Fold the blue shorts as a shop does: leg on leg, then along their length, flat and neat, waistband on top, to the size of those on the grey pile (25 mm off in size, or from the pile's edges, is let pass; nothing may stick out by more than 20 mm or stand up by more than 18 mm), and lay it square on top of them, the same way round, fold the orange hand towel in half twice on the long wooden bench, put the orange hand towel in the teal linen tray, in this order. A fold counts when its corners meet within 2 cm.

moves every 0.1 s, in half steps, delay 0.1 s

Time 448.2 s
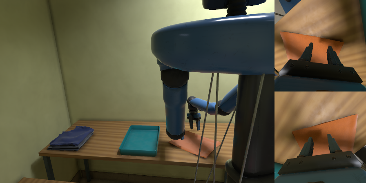C514 R606662562508599488564486425048e625592494 L567662531511599490436515576048e544606459

hold
B504501502
B511503504
B519506505
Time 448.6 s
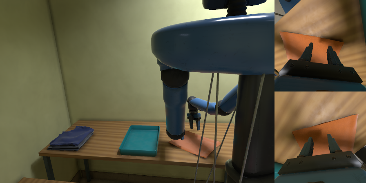C514 R606662562508599488564486425048e625592494 L567662531511599490436514576048e544606459

B524507506
B526508508
R498502503 B526507508
B523507507
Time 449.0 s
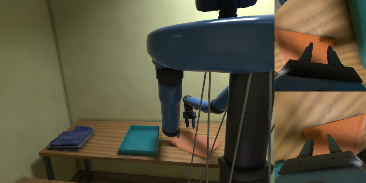C514 R600662570508599488566486426048e619592504 L561662539511599490435514575048e539606467

B517505505
B509503503
hold
hold
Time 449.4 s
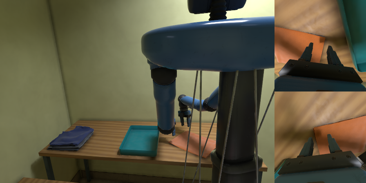C514 R593662580508599488567485427048e614592512 L554662547511599490434515573048e534606474

hold
hold
hold
hold
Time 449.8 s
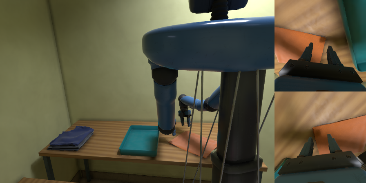C514 R593662579508599488567486427048e614592512 L555661546511599491433514573048e535606473

hold
hold
hold
R501502498 L501502498
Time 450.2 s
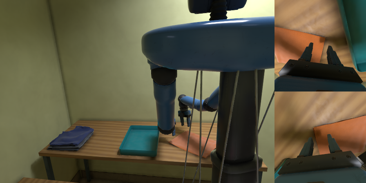C514 R592662579508599488567486427048e614592512 L554662547511599490433514573048e534606474

R500514500e500514500 L500514500e500514500
R500526500e500528500 L500526500e500528500
R499528502e500532500 L500528500e500532500
R499516502 L500516500
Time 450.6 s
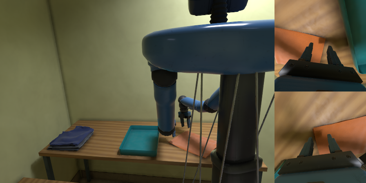C514 R593665579508599488567486427048e614595512 L554665547511599490433514573048e534609474

hold
hold
hold
hold
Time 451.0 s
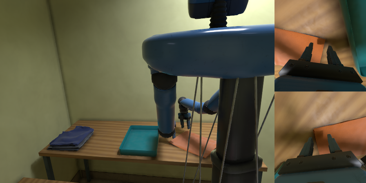C514 R592667579508599488567486427048e614597512 L554667547511599490433514573048e534611474

hold
R500504500e501508498 L500504500e500508500
R500516500e501520498 L500516500e500518500
R501524498e500526500 L500524500e500526500
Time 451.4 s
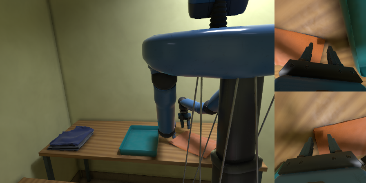C514 R592667579508599488567486427048e614597512 L554667547511599490433514573048e534611473

R500520500e500522500 L500518500e500520500
R500508500
L500500500
hold
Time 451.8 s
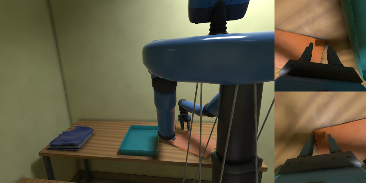C514 R592672579508599488567486427048e614602512 L554671547511599490433514573048e534616474

hold
hold
R500502500 L500504500
R500506500 L503508500
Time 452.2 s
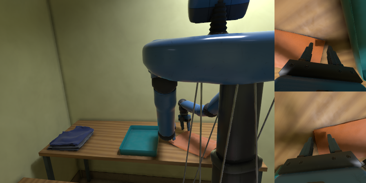C514 R593672579508599488567486427048e614601512 L554671547511599490433514573048e534615474

R499514502 L504514498
R496520502 L507520498
R496522502 L507522498
R498520503 L506520499
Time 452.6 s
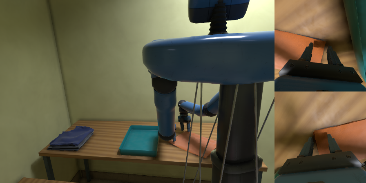C514 R592675580508599488567486427048e614600513 L555674546511599490433514573048e535615473

R499516504 L503516500502500501500
R500510503 L503510500
R500504500
hold
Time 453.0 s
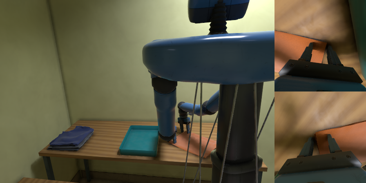C514 R592678580508599488567486427048e613598515 L556678547510599491433514573048e535616473

hold
L500500500
R500504500 L500504500
R500506500 L500504500
R501504498 L500504500
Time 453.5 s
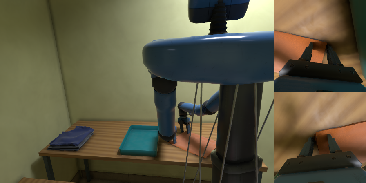C514 R592679580508599488567486427048e613598515 L556678546510599491433514573048e535616473

R501506498 L502506501
L503506500
hold
hold
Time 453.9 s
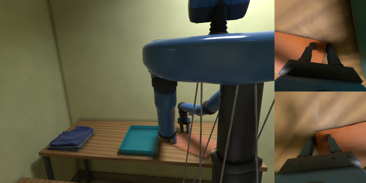C514 R592679580508599489567486427048e613598515 L556679546510599491433513573048e535615473

R501506498497500500487 L501506498498500496487
R502506497497498498500 L502506497497500495500
R504506495495498496500 L505506497494500495500
R505506494494500495500 L505506497494500495500
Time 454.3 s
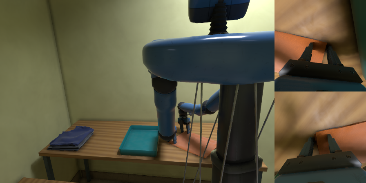C514 R592679580509599489567486428048e613598515 L556679546511599491433514573048e535615474

L505504494
R504504495496500499497 L504504495498500496497
hold
L502504497498500499500
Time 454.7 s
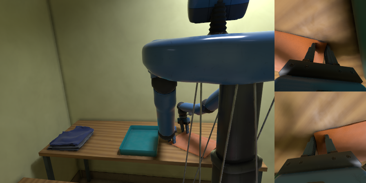C514 R592679580510598486567483428034e612596517 L557679546513598489434517573034e535615474

hold
hold
hold
R507506495497500498490 L504504495497500498490
R507506495495500496500 L505504494495500496500
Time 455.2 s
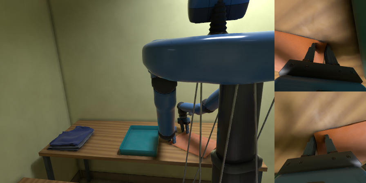C514 R592679580510598486567483428034e612596517 L557679546513598489434517573034e535615474

R508506493495500493500 L505504494494500495500
R509506492 L505504494494500495500
R505504494497502498500
L502504497498500499497
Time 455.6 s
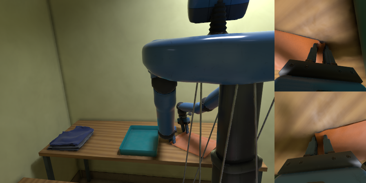C514 R593679579513598484567479429024e611594519 L557679545516598486434521572024e535615475

hold
hold
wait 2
R504504495498500499490 L502504497498500499490
R505506494497500498490 L502504497497500498490
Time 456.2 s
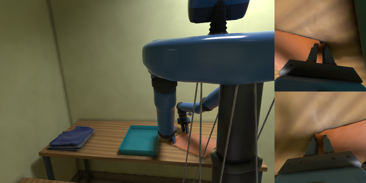C514 R593679579514598483566478428024e611594519 L557679545516598485434522572016e535615476

R504506495497500498490 L501504498497500498493
R504506495497500498490 L502504497498500499493
R502504497498500499492 L501504498500500500493
R502506497497500500492
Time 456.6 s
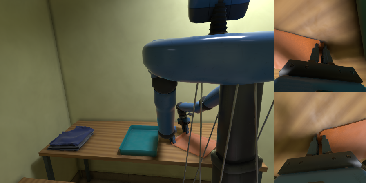C514 R593679579515597482566476429016e610592520 L558679545518597484435524572012e535614476

R503506500499500502492 L500504500500500500494
R500504500500500500493 L500506500500500500494
R500504500500500500493 L500506500500500500494
R500506500500500500494
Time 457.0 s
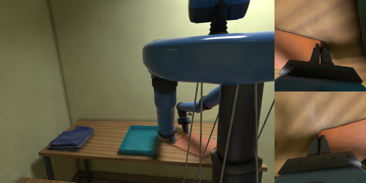C514 R593679578515597481566475429011e610592521 L558679545518597484435524572011e535614476

R502506501500500500494
R502506501502498501495
R500506500502498501495
R500506500500500500495
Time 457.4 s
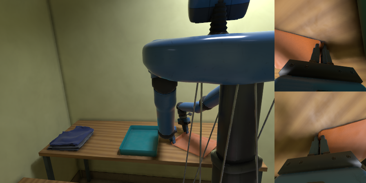C514 R593679578515597481566476429009e610592520 L558679545518597484435524572011e535614476

hold
hold
hold
R500502500502500501500 L500502500
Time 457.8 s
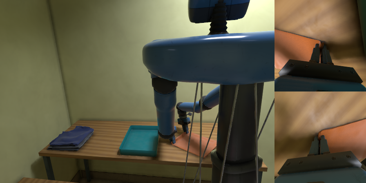C514 R593679578515597481566475429009e610592520 L558679545518597483435524572011e535614476

R500498500503500502500 L500496500502500504500
R501490498505500504500 L502486497503500505500
R505478494505500507500 L505478494505500507500
R507472491507500508500 L507472491507500508500
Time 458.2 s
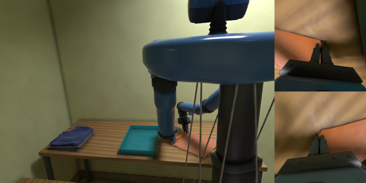C514 R594677578513598483566478428009e612596517 L558677544516598485434522572011e535615475

R511468489509500507500 L511468489508500509500
R514468485509500507500 L514468485509500507500
R515472484508500506500 L514470485509500507500
R515474484507500508500 L514474485507500508500
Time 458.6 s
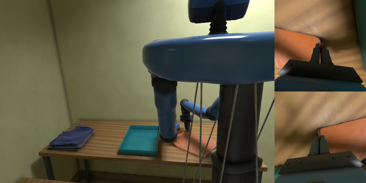C514 R596671576508599489567486427008e617606507 L561671542511599491433514573011e536617470

R515474484507500508500 L513474487507500508500
R517474485506500505500 L514474485508500506500
R515476484506500505500 L512476484508500506500
R516474482508500506500 L512476484505500507500
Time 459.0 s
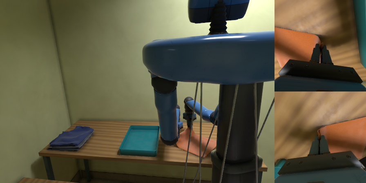C514 R599665572503600495568494427008e621611500 L564664538505600497433505574011e537618465

R518474481508500506500 L514478483505500507500
R519476482505500507500 L518480481507500508500
R519476482505500507500 L519480482508500506500
R519478482508500506500 L518478481506500505500
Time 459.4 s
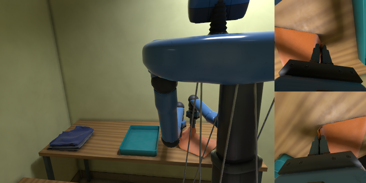C514 R603660568498600499568501427008e624615493 L567660535500600501432499574011e538619462

R519480479508500506500 L516480480505500507500
R519480479506500505500 L517482478507500508500
R519482479506502505500 L517484478506500505500
R519486482505502507500 L518486481506500505500
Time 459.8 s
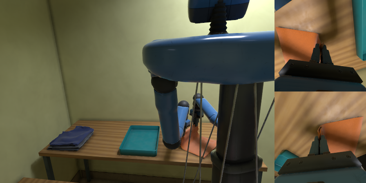C514 R607655564494600505568508427008e627618486 L571656531496600506433492573011e539620459

R517486485503500505500 L515488484503500505500
R511490489503500502500 L510492487502500504500
R508496493 L506496492
R502498497 L502498497502500501500
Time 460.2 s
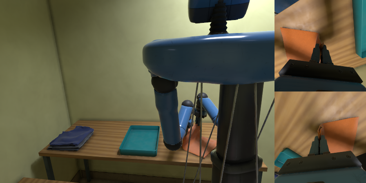C514 R611652560490599508567512427008e630620482 L574653527493599510433488573011e540621457

hold
L498500499
hold
hold
R501498498502500501500 L501498498
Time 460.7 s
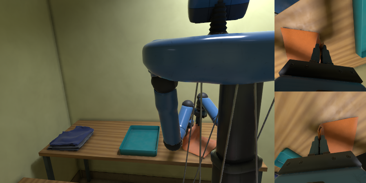C514 R611652560490599508567512427008e630620481 L575653527493599510433487573011e540621456

R502494497503500502500 L502494497502500501500
R506488492505500504500 L504490495505500504500
R509484489508500506500 L503488492508500506500
R512486484508500506500 L509488489507500508500
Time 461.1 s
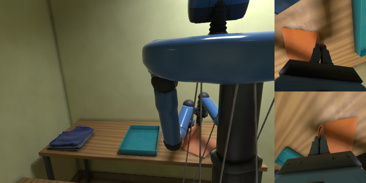C514 R611650559488599510567516427008e630620480 L575651526491599513433485573011e540621456

R516490480508500506500 L514492485507500508500
R518496481 L519498482
R520504480 L520504480
R519508482 L520508480
